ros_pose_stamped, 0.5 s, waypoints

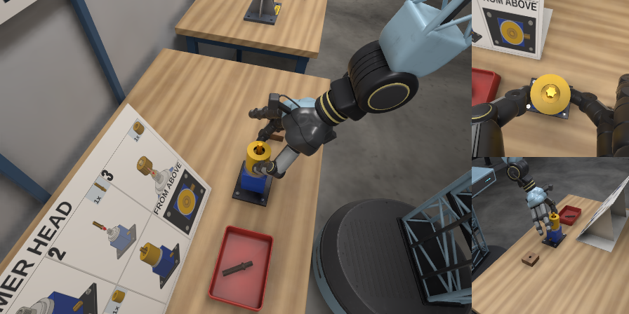R 649 -26 136, 58 -3 -82, -5 -100 0, 45, tips 0 -35 175, 30 107 171, 0 33 177, -30 97 176. Camera 696 323 618, 2 -57 -82, -100 -6 2
pose: {position: {x: 0.6489, y: -0.0262, z: 0.1357}, orientation: {x: 0.953, y: -0.023, z: 0.302, w: 0.006}}
gripper: {position: 0.0448}
thumb: {thumb_x: 0.0000, thumb_y: -0.0354, thumb_z: 0.1748}
index: {index_x: 0.0303, index_y: 0.1066, index_z: 0.1712}
middle: {middle_x: 0.0000, middle_y: 0.0327, middle_z: 0.1770}
ring: {ring_x: -0.0303, ring_y: 0.0973, ring_z: 0.1757}

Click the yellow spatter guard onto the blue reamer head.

pose: {position: {x: 0.6478, y: -0.0266, z: 0.1403}, orientation: {x: 0.954, y: -0.023, z: 0.298, w: 0.008}}
gripper: {position: 0.0301}
thumb: {thumb_x: 0.0000, thumb_y: -0.0053, thumb_z: 0.1643}
index: {index_x: 0.0303, index_y: 0.1088, index_z: 0.1696}
middle: {middle_x: 0.0000, middle_y: -0.0116, middle_z: 0.1573}
ring: {ring_x: -0.0303, ring_y: 0.0977, ring_z: 0.1755}
